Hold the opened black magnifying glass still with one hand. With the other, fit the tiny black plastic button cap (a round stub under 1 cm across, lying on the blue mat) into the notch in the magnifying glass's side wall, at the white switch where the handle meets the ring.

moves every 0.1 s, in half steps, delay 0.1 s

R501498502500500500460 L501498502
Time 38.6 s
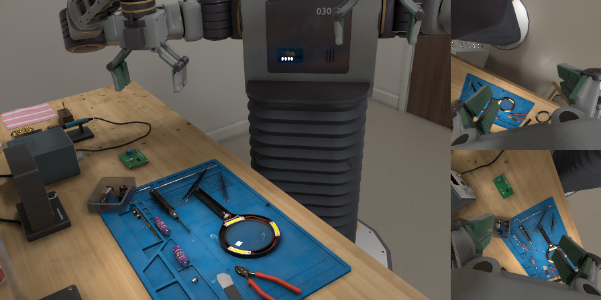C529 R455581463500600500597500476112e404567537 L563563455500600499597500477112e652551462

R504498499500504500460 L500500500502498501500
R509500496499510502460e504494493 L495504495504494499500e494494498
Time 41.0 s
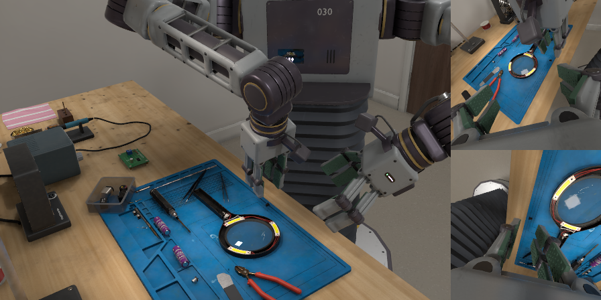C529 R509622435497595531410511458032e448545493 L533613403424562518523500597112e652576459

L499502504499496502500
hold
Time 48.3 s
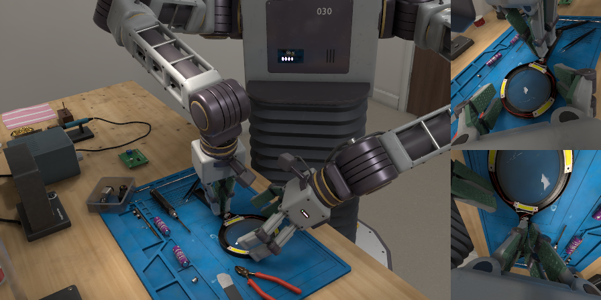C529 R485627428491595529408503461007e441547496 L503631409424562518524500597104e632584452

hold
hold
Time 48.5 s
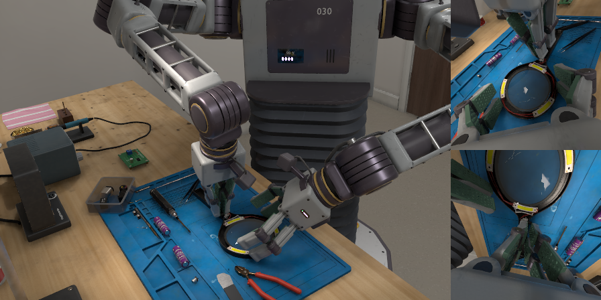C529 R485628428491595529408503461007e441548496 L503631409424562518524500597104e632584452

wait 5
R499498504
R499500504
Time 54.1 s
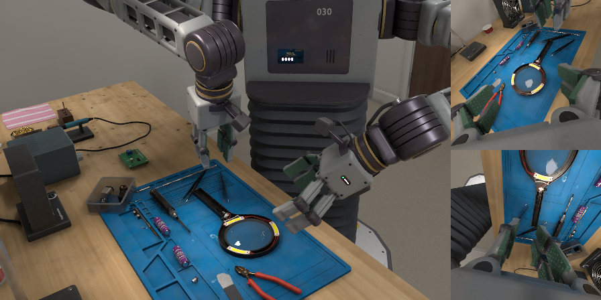C529 R485607441491595528408503461034e434537506 L517614406424562518524500597112e643576455

L501496502
hold
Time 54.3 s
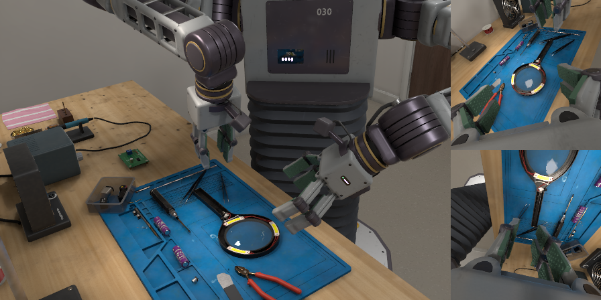C529 R485607441491595528408503461034e434537506 L517614406424562518524500597112e643576455

hold
hold
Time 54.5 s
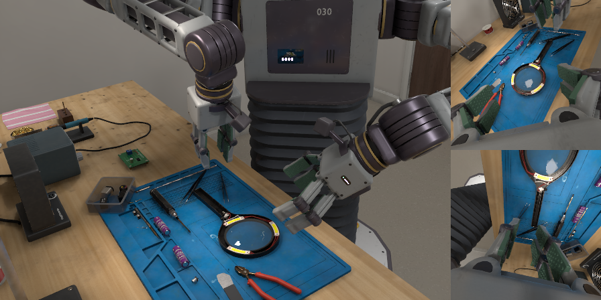C529 R485607441491595528408503461034e434537506 L518613406424562518524500597112e643576455

hold
hold
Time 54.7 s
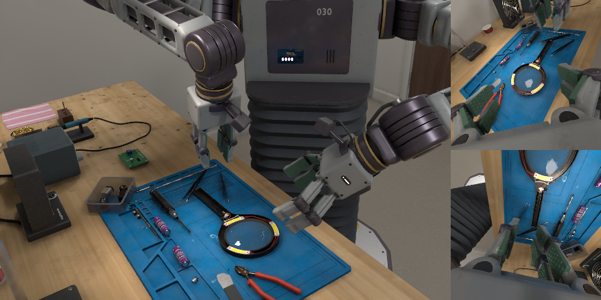C529 R485607441491595528408503461034e434537506 L518613406424562518524500597112e643576455

done
